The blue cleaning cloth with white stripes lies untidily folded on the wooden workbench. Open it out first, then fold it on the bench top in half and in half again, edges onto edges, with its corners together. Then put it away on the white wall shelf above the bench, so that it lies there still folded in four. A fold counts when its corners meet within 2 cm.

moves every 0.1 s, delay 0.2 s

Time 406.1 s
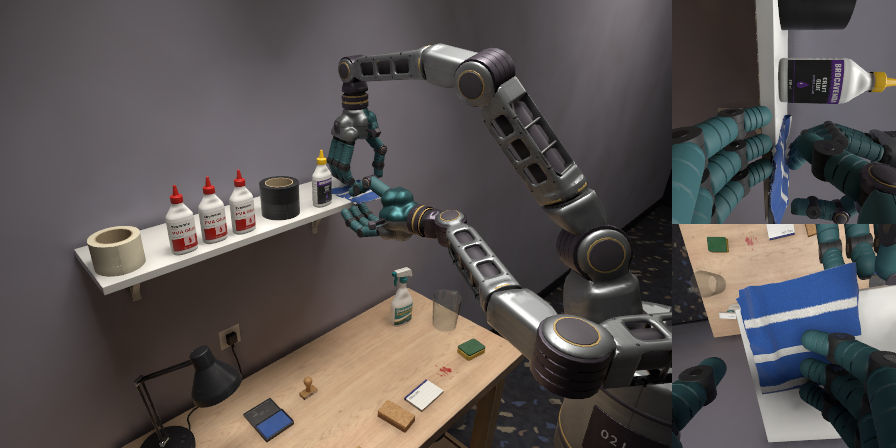C525 R517627610505600503415506447091t500413732i537533735m500532734r463532735e588535523 L515634571434509575494400507029t500530732i537473734m500473734r463473734e598633397

R503503499 L503495499
hold
hold
hold
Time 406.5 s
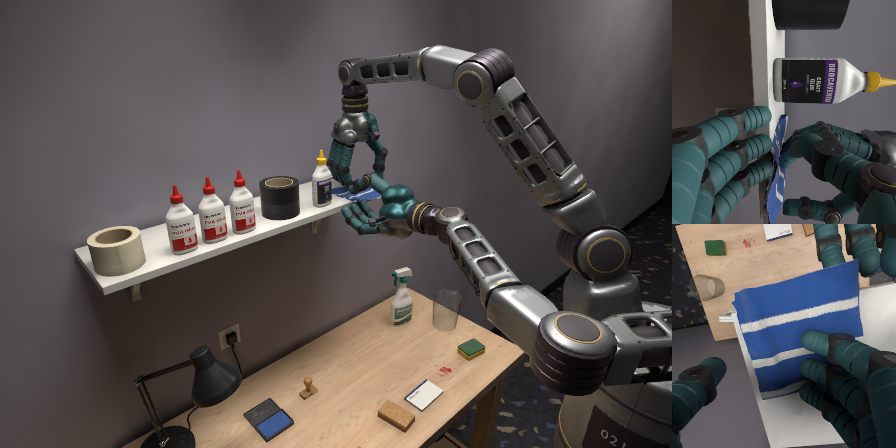C525 R517629610505600503414506449091t500413732i537532735m500532734r463532735e588535523 L515632571434509575494400507029t500530732i537473734m500473734r463473734e598631397

hold
L502498500
L502498501
L503498501
L503498501
hold
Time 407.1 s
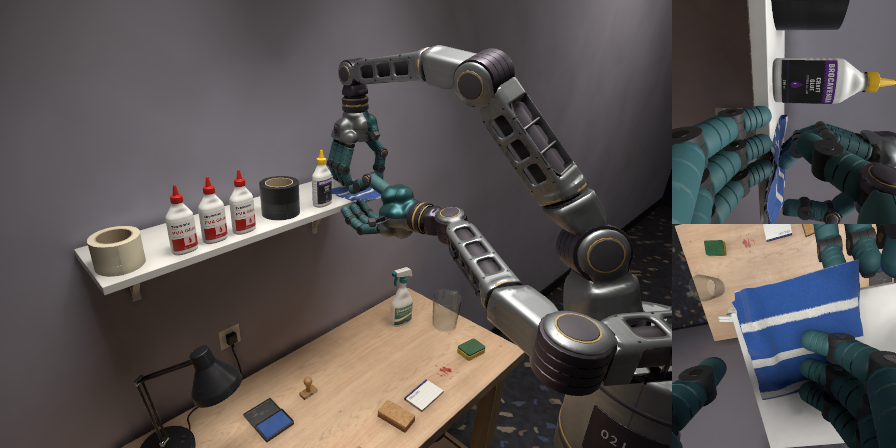C525 R517629610505600503414506449091t500413732i537532735m500532734r463532735e588535523 L515632571434509575494400507029t500530732i537473734m500473734r463473734e598631397

hold
L502495500
L503492500
L503491500
L503491500
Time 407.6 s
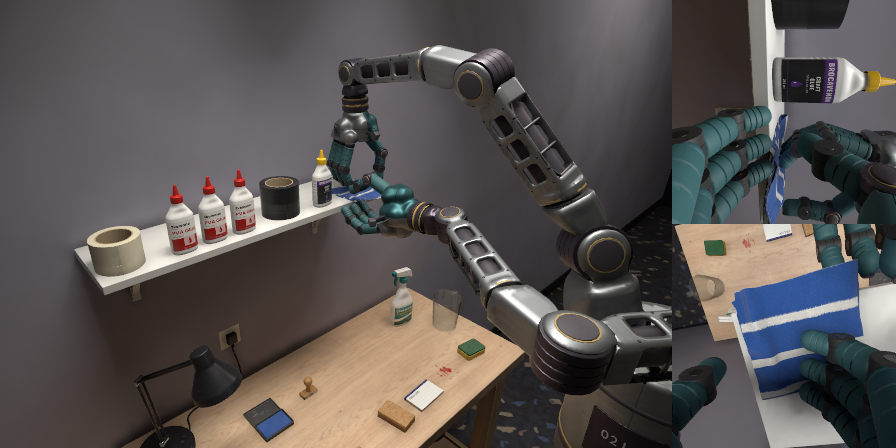C525 R517629610505600503414506449091t500413732i537532735m500532734r463532734e588535523 L515632571434509575494400507029t500530732i537473734m500473734r463473734e598631397

L502491500
L502491500
hold
hold
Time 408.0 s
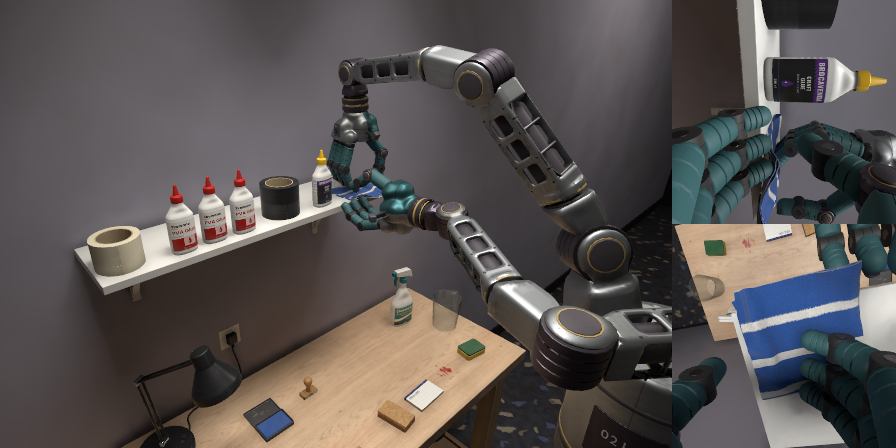C525 R517629610505600503414506449091t500413732i537532735m500532734r463532735e588535523 L515628571434509575494400507029t500530732i537473734m500473734r463473734e598628397

hold
L503498500
L504498499
L504497498
L504497498
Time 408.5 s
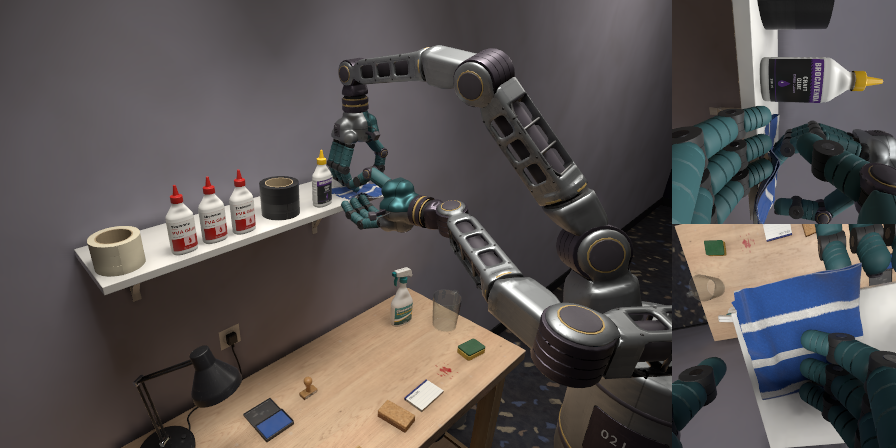C525 R517629610505600503414506449091t500413732i537532735m500532734r463532735e588535523 L515627571434509575494400507029t500530732i537473734m500473734r463473734e598627397

L504497498
L504498498
hold
hold
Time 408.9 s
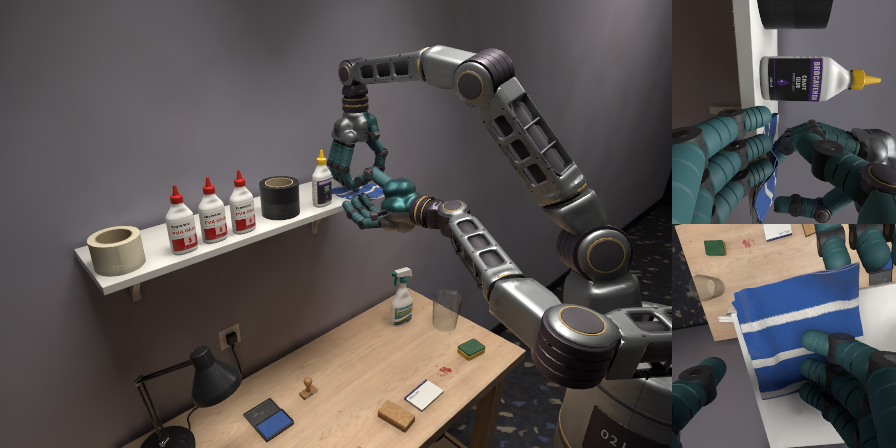C525 R517629610505600503414506449091t500413732i537532735m500532734r463532735e588535523 L516627570434509575494400507029t500530732i537473734m500473734r463473734e598627396

hold
L501498501
L500497503
L500497504
L500496504
